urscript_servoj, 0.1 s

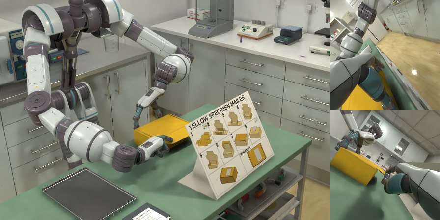R joints 71 34 -63 52 142 -72 -98, 795 -148 912, 1 62 -78, 2 78 62, 0, tips 44 96 117, 40 138 149, 8 50 80. L joints 63 37 -58 111 78 -71 -40, 564 -8 947, 10 -2 -99, 14 99 0, 119, tips 22 13 152, 30 -129 154, 6 -129 155. Torso joints 529. Base. Camera 1962 -1328 1905, -63 65 -42, 72 69 -2
servoj([1.2432, 0.5921, -1.0974, 0.9125, 2.4832, -1.2544, -1.7085]) # right
rq_move(255) # right
set_thumb([0.044, 0.096, 0.117]) # right
set_index([0.040, 0.138, 0.149]) # right
set_middle([0.008, 0.050, 0.080]) # right
servoj([1.0990, 0.6391, -1.0205, 1.9404, 1.3599, -1.2351, -0.6952]) # left
rq_move(0) # left
set_thumb([0.022, 0.013, 0.152]) # left
set_index([0.030, -0.129, 0.154]) # left
set_middle([0.006, -0.129, 0.155]) # left
set_torso([0.529])
set_base([0.000, 0.000, 0.0000])

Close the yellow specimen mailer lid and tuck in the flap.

servoj([1.2165, 0.5858, -1.0634, 0.9155, 2.4458, -1.2558, -1.7085]) # right
set_index([0.040, 0.134, 0.150]) # right
set_middle([0.007, 0.050, 0.080]) # right
set_middle([0.006, -0.128, 0.154]) # left
